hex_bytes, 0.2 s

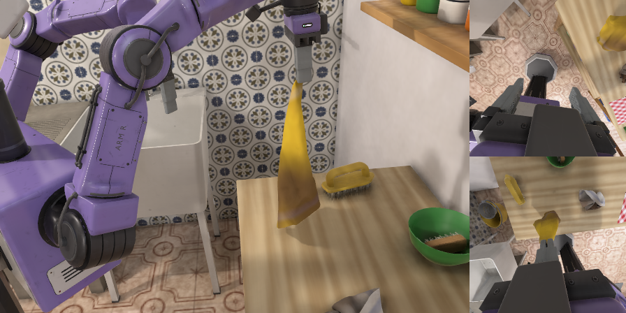R 118 266 753, 5 100 0, 8 -1 -100, 2. L -205 326 822, 0 100 0, 73 0 -68, 94. Camera 684, -4 51 86, 100 8 0

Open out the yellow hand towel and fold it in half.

7FF7F780281E80D64DF25800800800800800800000
